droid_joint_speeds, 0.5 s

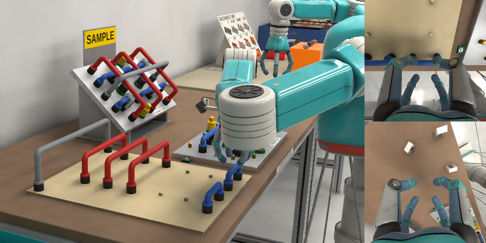R joints 56 92 -46 120 100 -91 -60, 371 -400 144, 0 0 -100, -23 97 0, 45, tips 0 -29 123, 29 0 123, 0 30 123, -30 0 123. L joints 40 72 -37 144 -96 98 30, 282 287 68, 0 -1 -100, 71 -70 0, 41, tips 0 28 123, 28 0 123, 0 -27 123, -27 0 123. Torso joints 433. Base. Camera -67 1396 477, 38 -88 -27, -91 -41 3

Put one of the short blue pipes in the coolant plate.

[0.00, 0.00, 0.00, 0.00, 0.00, 0.00, 0.00, 0.64, 0.000, 0.000, 0.000, 0.000, 0.000, 0.000, 0.000, 0.000, 0.000, 0.000, 0.000, 0.000, -0.08, -0.02, -0.07, -0.03, -0.14, -0.05, -0.05, 0.67, 0.000, 0.000, 0.000, 0.000, 0.000, 0.000, 0.000, 0.000, 0.000, 0.000, 0.000, 0.000, 0.001, 0.000, 0.000, 0.000]
